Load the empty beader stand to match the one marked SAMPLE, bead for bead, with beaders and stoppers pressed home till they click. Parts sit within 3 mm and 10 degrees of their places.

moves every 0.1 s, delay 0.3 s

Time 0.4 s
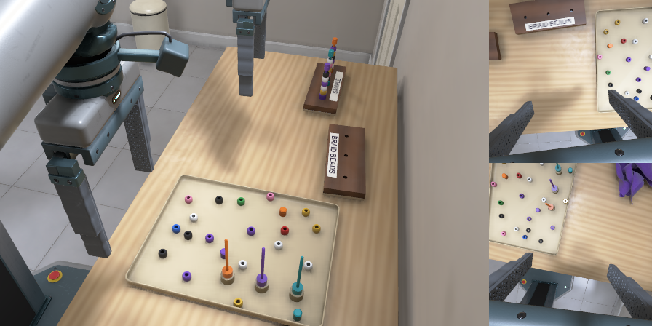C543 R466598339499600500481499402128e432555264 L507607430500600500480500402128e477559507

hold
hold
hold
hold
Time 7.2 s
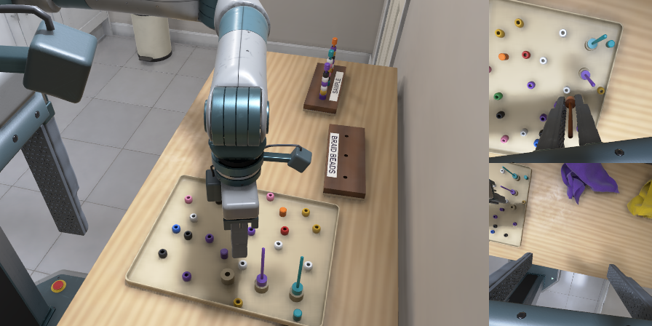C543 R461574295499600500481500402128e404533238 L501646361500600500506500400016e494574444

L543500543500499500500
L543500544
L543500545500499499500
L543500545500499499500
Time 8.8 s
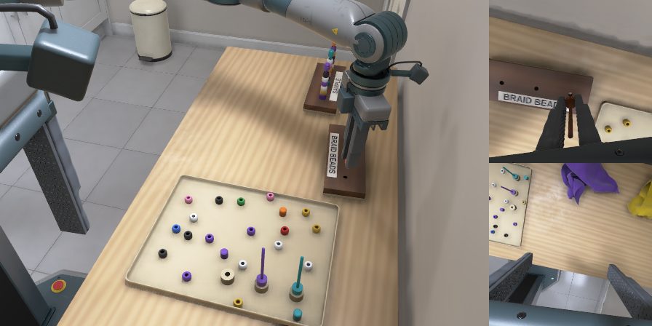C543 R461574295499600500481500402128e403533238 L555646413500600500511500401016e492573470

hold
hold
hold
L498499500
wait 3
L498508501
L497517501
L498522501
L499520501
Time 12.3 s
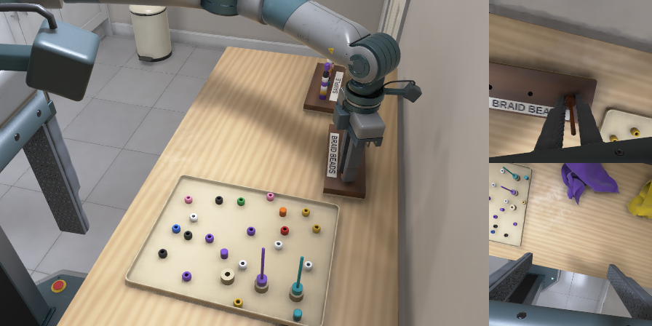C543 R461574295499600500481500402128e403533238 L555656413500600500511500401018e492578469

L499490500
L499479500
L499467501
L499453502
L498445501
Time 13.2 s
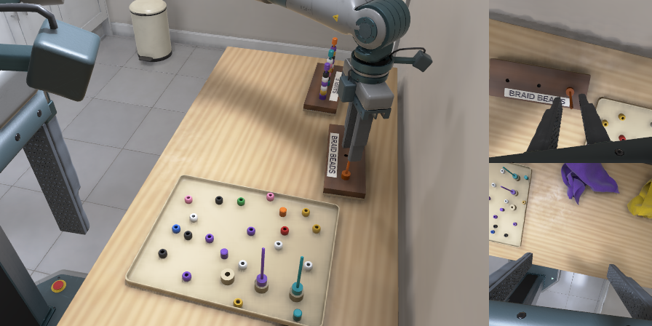C543 R461574295499600500481500402128e403533238 L555638413500600500511500401029e492570470

L481496461500490500500
L475501450500488500500
L472501442500486500500
L471501437500486500500
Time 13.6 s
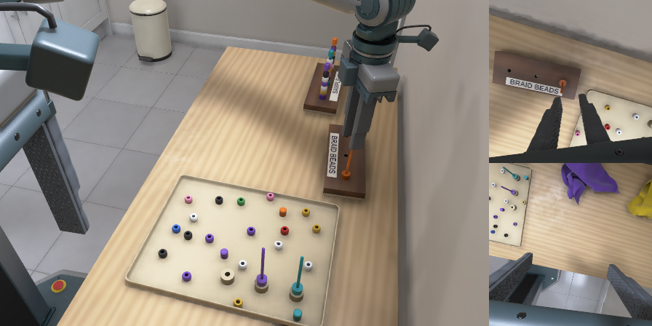C543 R461574295499600500481500402128e403533238 L552629406500600500517500401029e493564468

L471501436500485500500
L471501436499485500500
L471501437499485500500
L471501438499485500500
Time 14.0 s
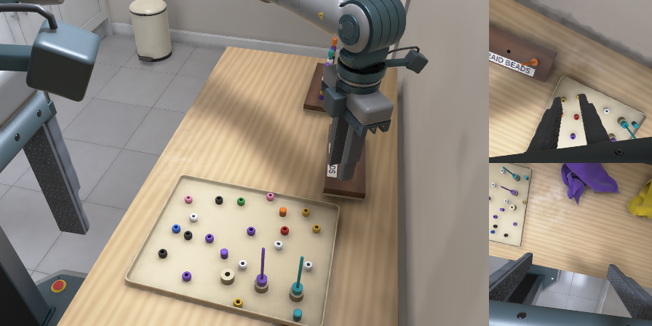C543 R461574295499600500481500402128e404533238 L542629386500600501533501406029e494564457

L470501439499485500500
L469502440500485500500
L473501450500488500500
L481501468500492500500
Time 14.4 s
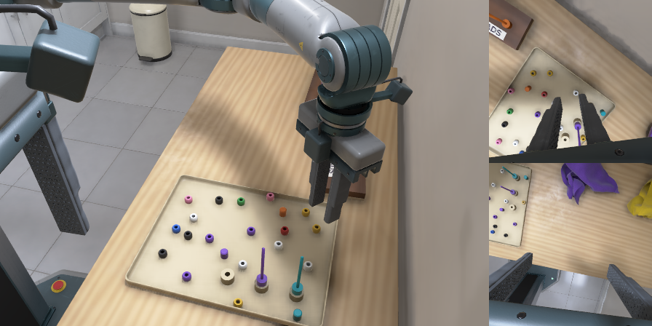C543 R461574295499600500481500402128e404533238 L532630363500600501550501414029e494565441

L491500486
hold
hold
L499499501499500500500
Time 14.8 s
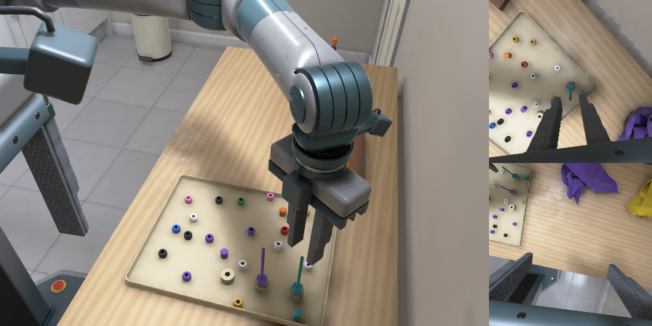C543 R461574294499600500481500402128e404533238 L523631347500600501562501421029e491565426

hold
hold
L498505502
L498513504
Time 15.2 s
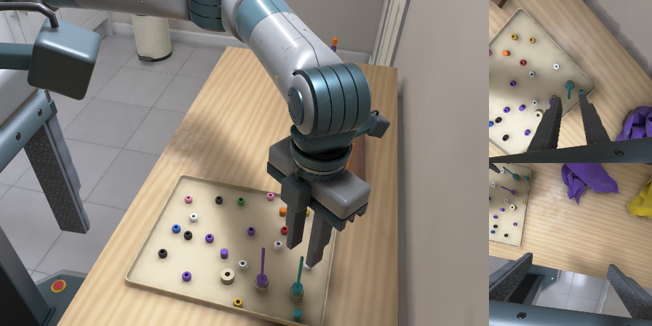C543 R461574295499600500481500402128e404533238 L523631346500600501562501422029e491565425

L499526504
L499535503
L499544502
L498547501
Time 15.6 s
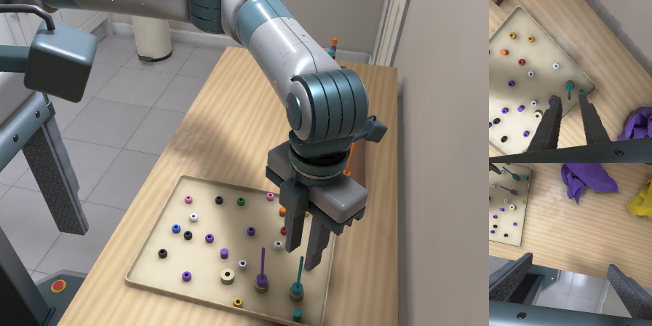C543 R461574295499600500481500402128e404533238 L523634346500600500562500422029e491566425

L498543501
L498536501
L499523501
L499513501
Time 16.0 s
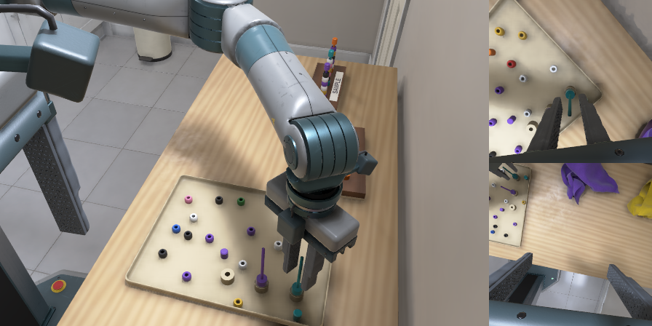C543 R461574295499600500481500402128e404533238 L523649347499600501562501422029e491574425

hold
hold
hold
L499499502500500500471
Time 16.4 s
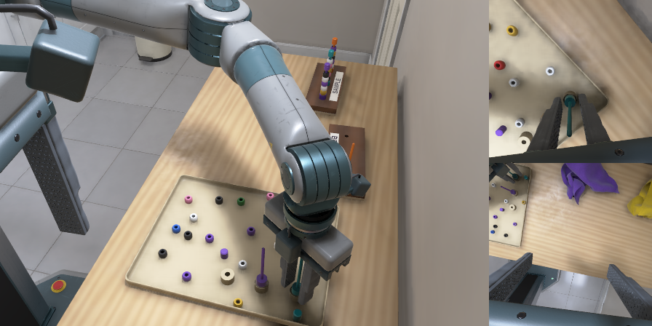C543 R461574295499600500481500402128e404533238 L522658347500600500562501422029e490580425

hold
hold
hold
hold
hold
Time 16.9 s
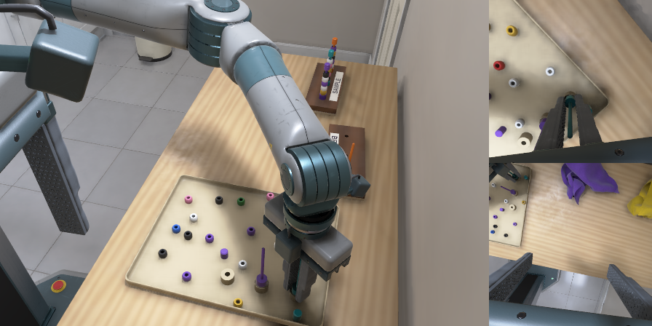C543 R461574295499600500481500402128e404533238 L523658347500600500562501422016e490581425

hold
hold
L499498502
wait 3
L499488501
L500476502
L503463510500501499500
L507459520500502500500
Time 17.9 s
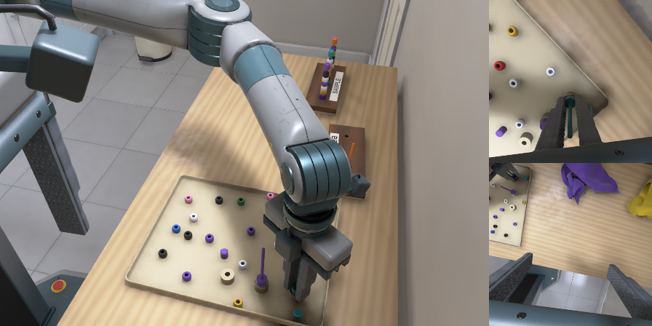C543 R461574295499600500481500402128e404533238 L522658347500600500562501422016e490580425

L513463536500504500500
L519472548500506501500
L522478556500507501500
L522480557500507501500
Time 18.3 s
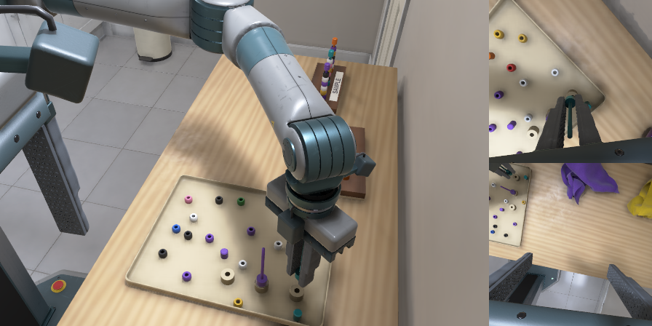C543 R461574295499600500481500402128e404533238 L524648350501600500561500421016e492574428

L522480556500507500500
L522480556500507500500
L522480557500508500500
L522481557500508500500
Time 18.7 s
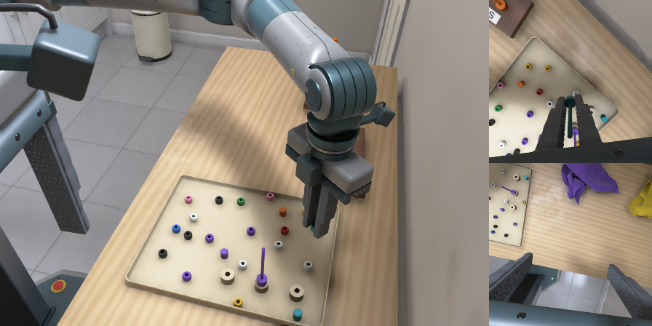C543 R461574295499600500481500402128e404533238 L532639367500600500555500416016e494569443

L523481558501508500500
L523483559501507500500
L522487560501507500500
L522492560500507500500
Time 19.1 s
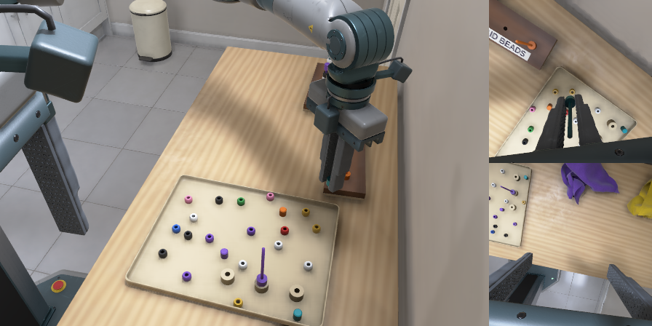C543 R461574295499600500481500402128e403533238 L540632386500600500546500411016e494566458

L522495560500507499500
L522499559500507499500
L519512551500507499500
L516528542500506500500
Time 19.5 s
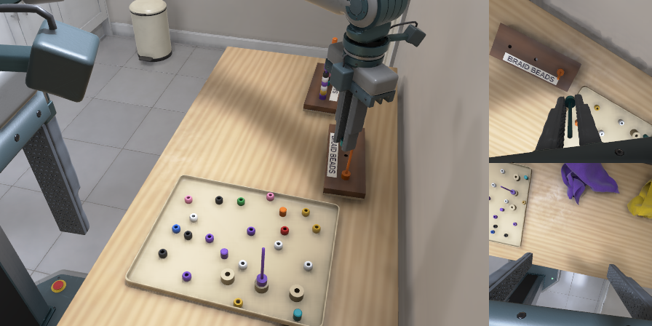C543 R461574295499600500481500402128e403533238 L549627407500600500538500408016e492563470

L511544530
L508551520501502500500
L504541511
L501524505
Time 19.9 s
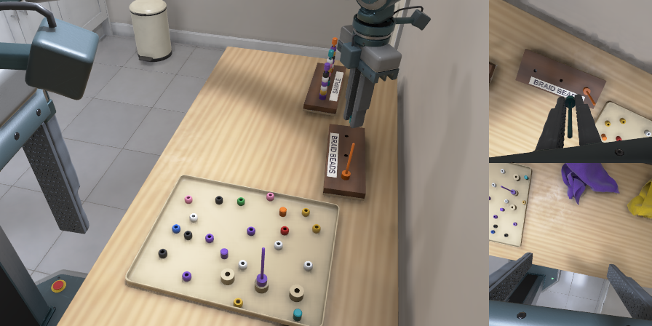C543 R461573295499600500481500402128e403533238 L557631426500600500530500405016e490565479

L499508502
hold
hold
hold
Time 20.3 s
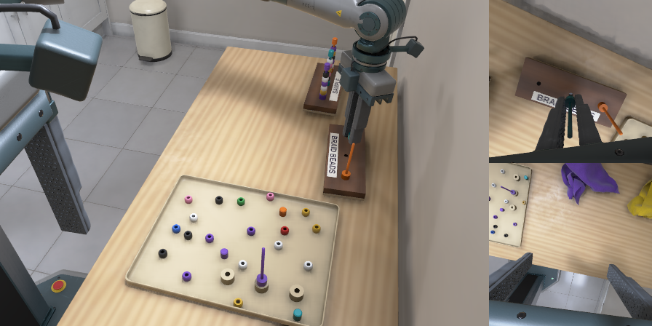C543 R461574295499600500481500402128e403533238 L559646431499600500529501404016e490573479

hold
hold
hold
L498499500
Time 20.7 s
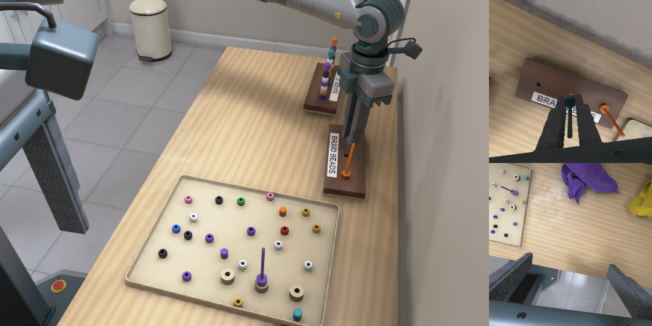C543 R461574295499600500481500402128e403533238 L559647431500600501529501404016e490573479

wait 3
L498503500
L497506499
L496511498
L495514498
L496516499
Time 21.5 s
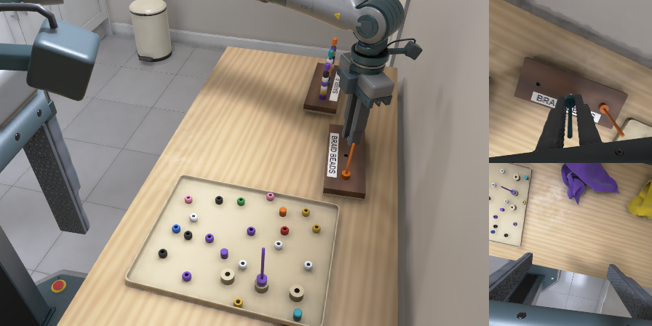C543 R461574295499600500481500402128e404533238 L559647431500600500529501404016e490573479

L497516500
L499515500
L499515500
L499514499
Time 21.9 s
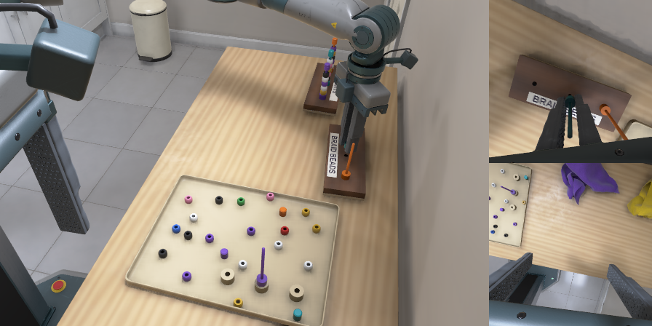C543 R461574295499600500481500402128e403533238 L558652430500600501528501404016e490576479

L499514499
hold
hold
L499504500
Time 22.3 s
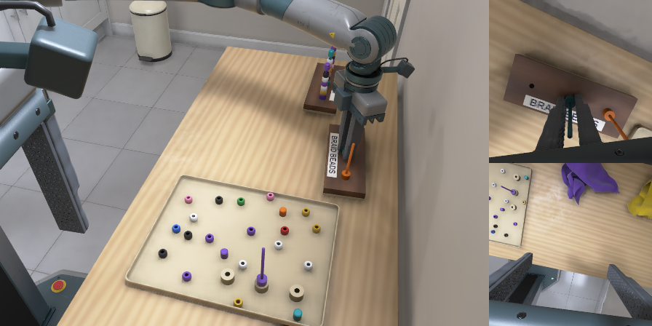C543 R461573295499600500481500402128e404533238 L558656430500600501529501404016e489578479

L499501500500501500515
L499500500500501500505
hold
hold
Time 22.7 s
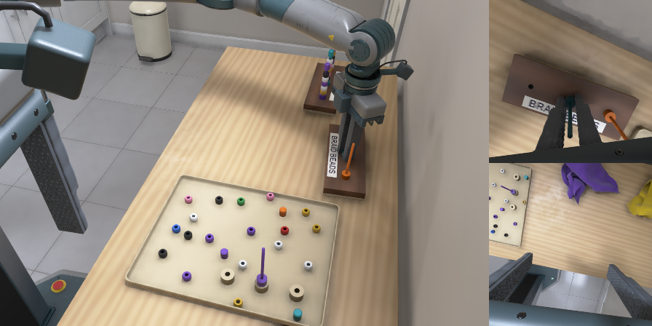C543 R461574295499600500481500402128e404533238 L558657430500600501529501404016e489579478

hold
hold
L499499500500500500496
hold
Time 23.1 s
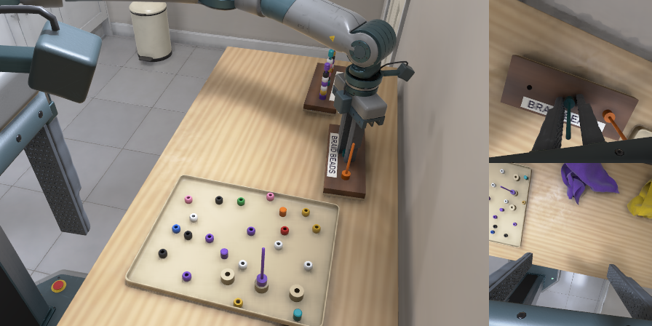C543 R461574295499600500481500402128e404533238 L558657430500600501528501404021e489579479

L499497499
L499493500
L499491500
hold
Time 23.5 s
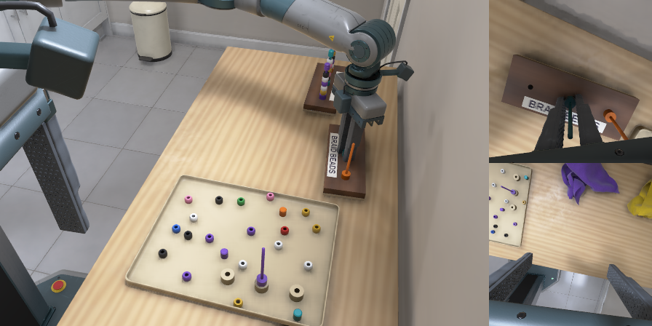C543 R461573295499600500481500402128e404533238 L558657430500600501528501404018e489579479

hold
hold
hold
hold
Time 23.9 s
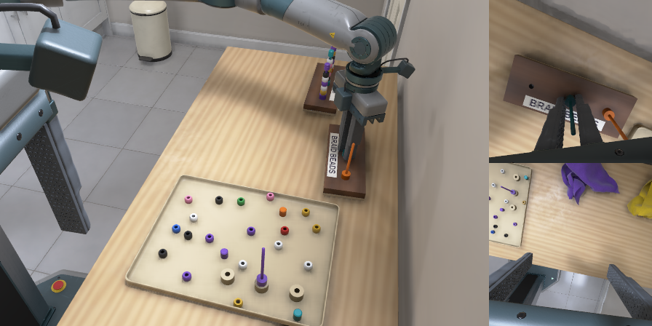C543 R461574295499600500481500402128e404533238 L558656430500600501528501404018e489578479

L499493500499500500511e501494498
L498486500e501492499
L498472501e502485500
L498461501
L499450502
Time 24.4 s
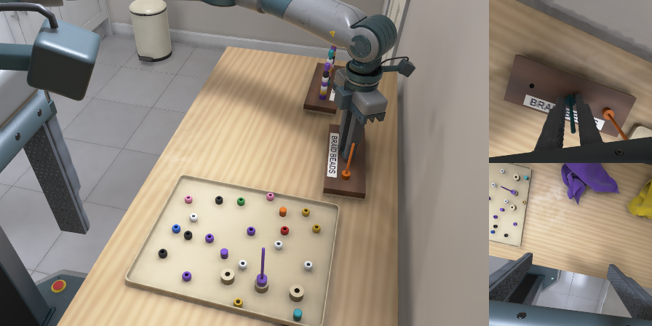C543 R461574295499600500481500402128e403533238 L558655430500600500528500404029e489577479

L497445498
L490451486
L481462471
L473480456
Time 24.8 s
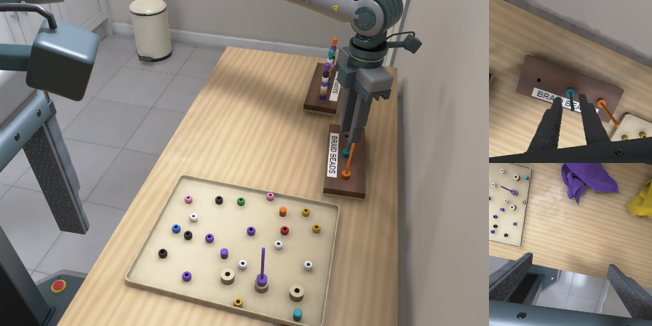C543 R461574295499600500481500402128e403533238 L558641430500600500528500404029e489570481

L468492448
L466499444
L465500443
L465500445
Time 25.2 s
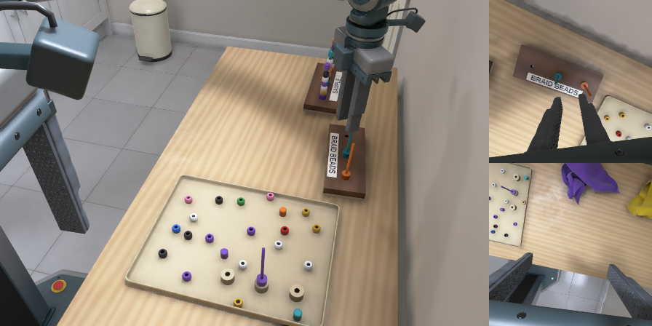C543 R461574295499600500481500402128e404533238 L551629419500600500528500404029e490563479

L464500446
L463501445
L462501444
L463502442
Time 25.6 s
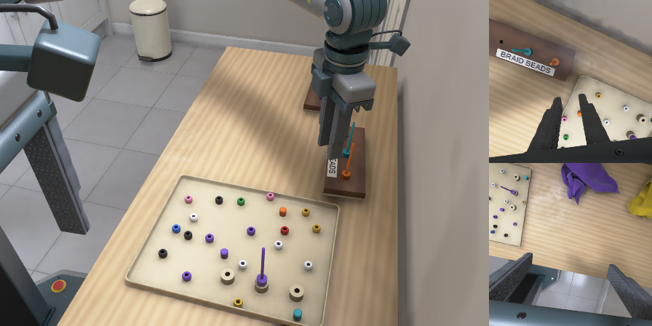C543 R461574295499600500481500402128e404533238 L539629399500600501528500404029e492564471

L464502442
L465502443
L466501444
L466500445
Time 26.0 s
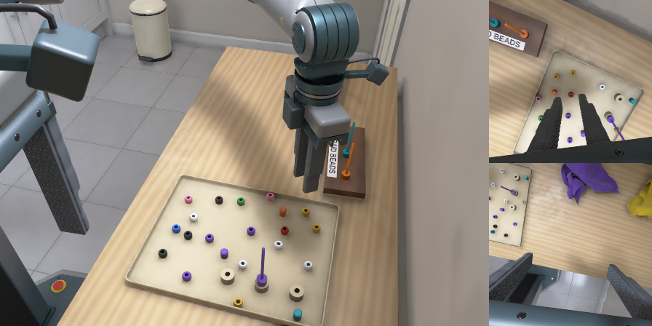C543 R461574295499600500481500402128e404533238 L526630379500600501528500404029e494564459

L468500449
L475500463
L485499479
L493499493
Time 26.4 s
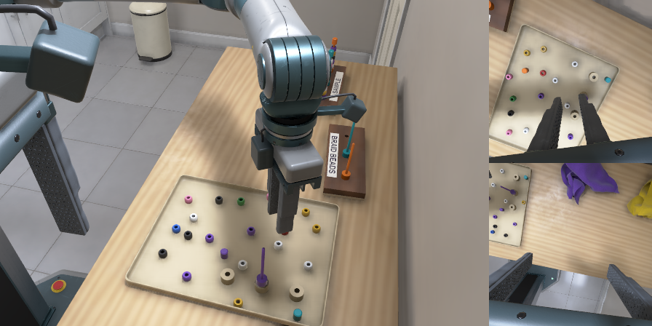C543 R461574295499600500481500402128e404533238 L514630359500600501528501404029e494565443

hold
hold
L499499501
hold
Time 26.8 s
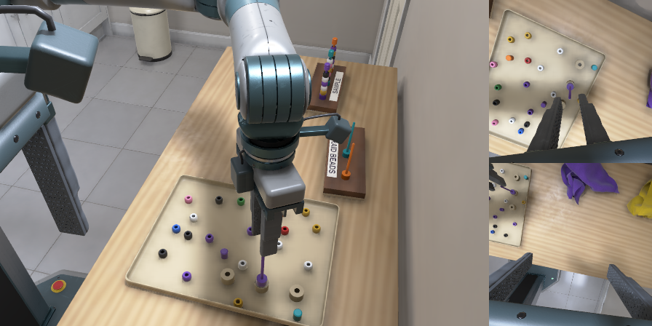C543 R461574295499600500481500402128e404533238 L509630351500600501528500404029e493565434

L499500501
L499505501
L500513502
L500526501
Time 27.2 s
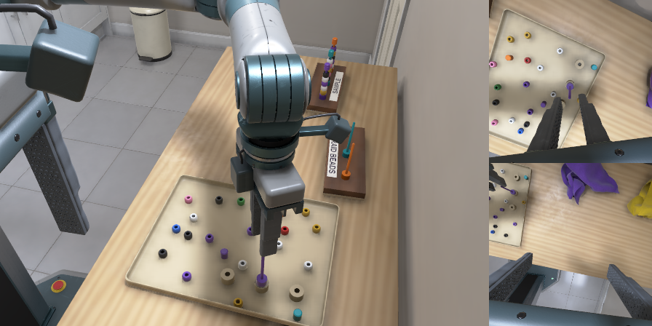C543 R461574295499600500481500402128e404533238 L509630351500600500528500404029e493565434

L500537500
L498544500
L497546501
L497542501
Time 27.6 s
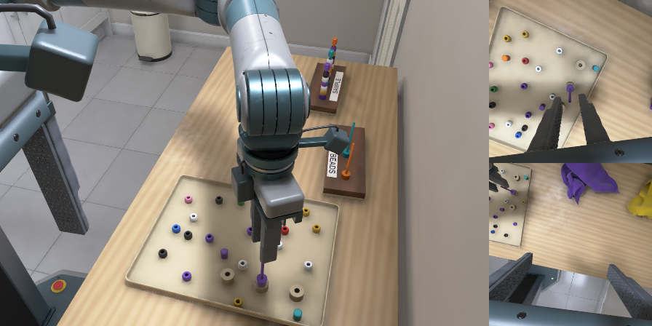C543 R461574295499600500481500402128e404533238 L509637351500600500528500404029e493567434

L498535501
L499524501
L500513502
hold
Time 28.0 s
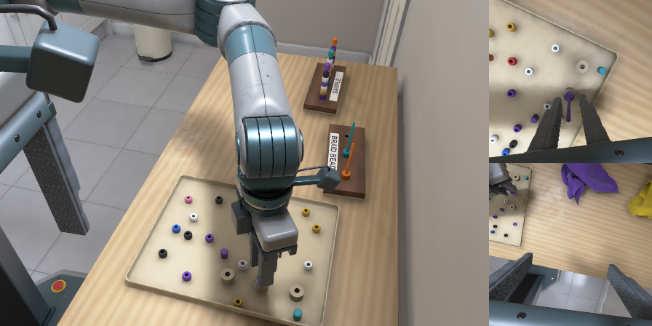C543 R461574295499600500481500402128e404533238 L508653351500600500528500404029e492577434

hold
L499499501
L499499501500500500471
hold
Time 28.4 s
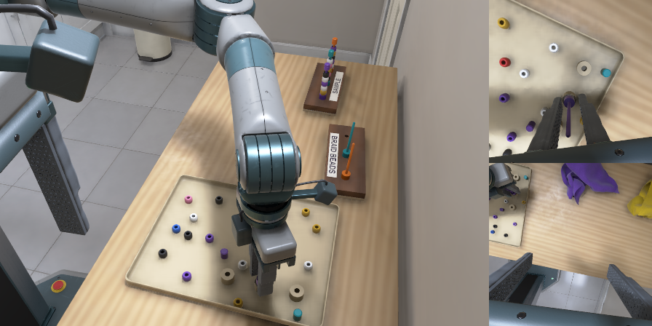C543 R461574295499600500481500402128e404533238 L508658351500600500528500404029e492580434

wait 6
L499499502
hold
hold
L500488501
L501475502
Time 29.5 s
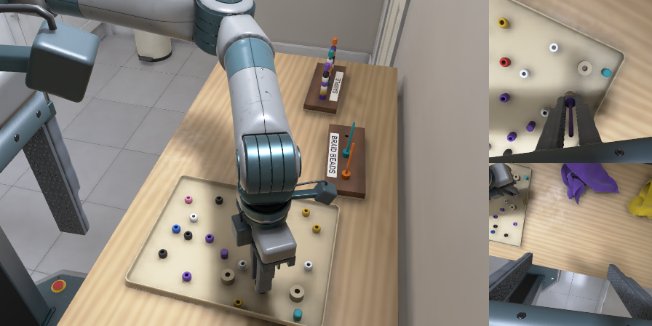C543 R461574295499600500481500402128e404533238 L508658351500600500528500404016e492580433

L506462511
L511458522
L520464539
L526472550
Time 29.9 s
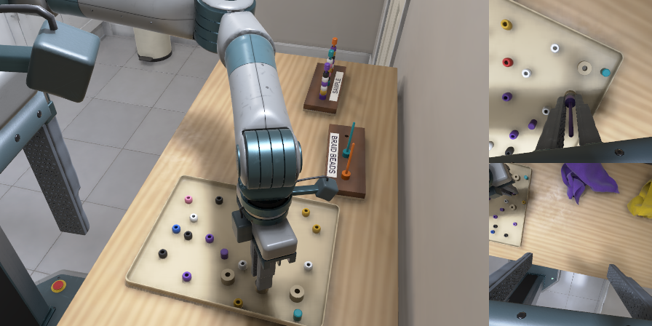C543 R461574295499600500481500402128e404533238 L509654351500600500528500404016e492578434

L530479558
L530480559
L530480559
L529479559e497486541
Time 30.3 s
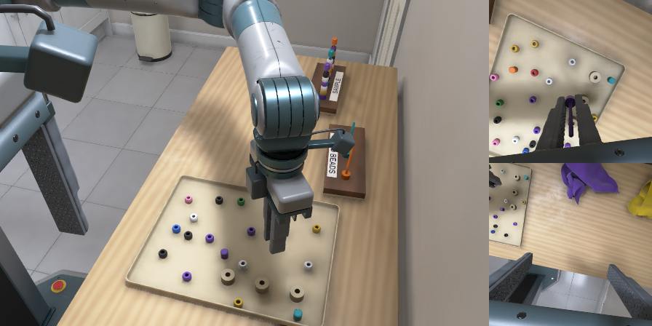C543 R461574295499600500481500402128e404533238 L515642362500600500528500404016e494571444

L529479558
L529479557
L529479557
L530481558
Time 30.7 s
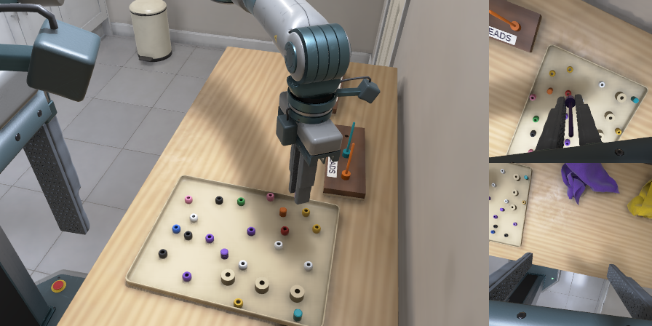C543 R461574295499600500481500402128e404533238 L526635382500600500528500404016e494567461

L530485559
L530490560
L530496560
L531498561
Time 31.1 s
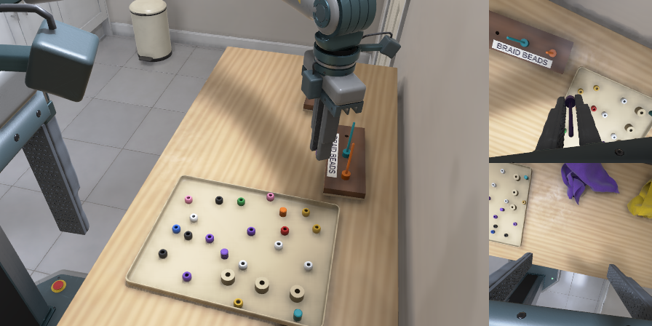C543 R461574295499600500481500402128e403533238 L537628402500600500528500404016e491563473

L531500561
L530502559
L526513553
L522527545
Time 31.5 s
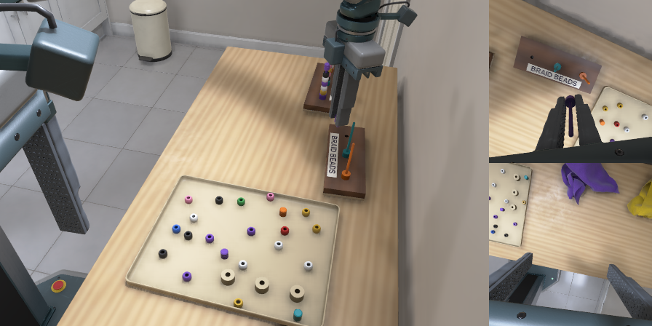C543 R461574295499600500481500402128e403533238 L549626423499600500528500404016e489562483

L516545532
L510554521
L504545511
L502527506
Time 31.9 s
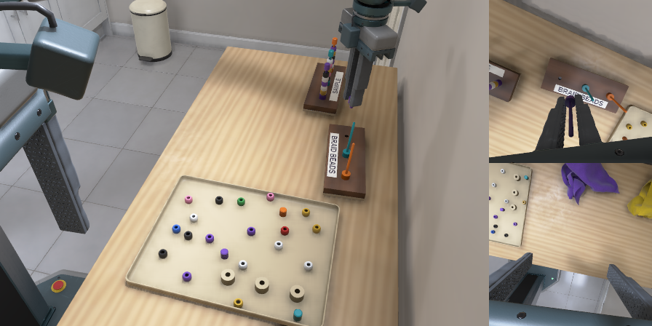C543 R461574295499600500481500402128e403533238 L559630442499600500528500404016e488564487

L500510502
hold
hold
hold
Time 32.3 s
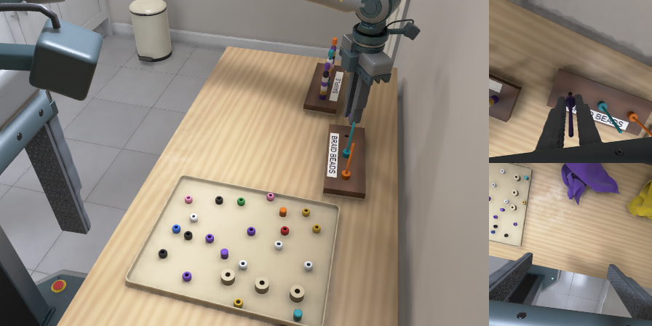C543 R461574295499600500481500402128e404533238 L563646448499600500528501404016e487572487

hold
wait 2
L498498499
hold
hold
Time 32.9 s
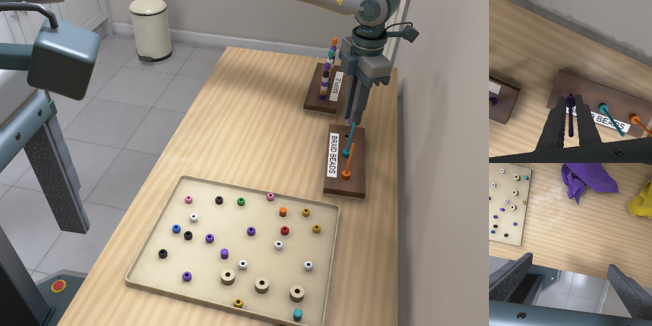C543 R461574295499600500481500402128e404533238 L563647448500600500528500404016e487573487

hold
L498502500
L498506500
L497511500499500500500
L496515500
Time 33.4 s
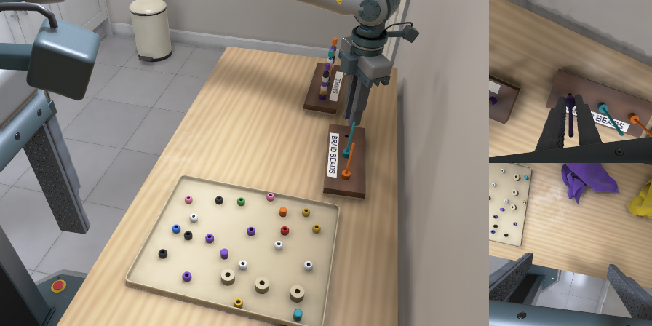C543 R461574295499600500481500402128e404533238 L563646447500600500528500404016e487573487

L496517501
L497517501
L498515501
L499514500
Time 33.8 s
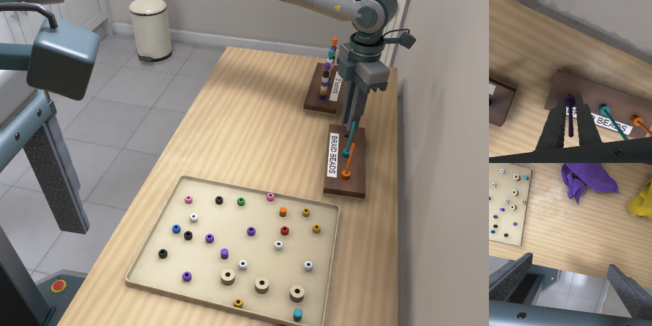C543 R461574295499600500481500402128e404533238 L562651447499600500528500404016e487574487

L499514500
L500514501
hold
hold
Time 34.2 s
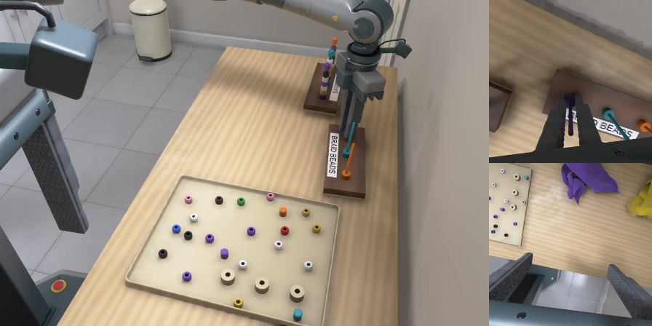C543 R461573295499600500481500402128e404533238 L562656447500600499528500404016e487577487

L499506501
L499503501500500500515
L499502501500500500505
hold
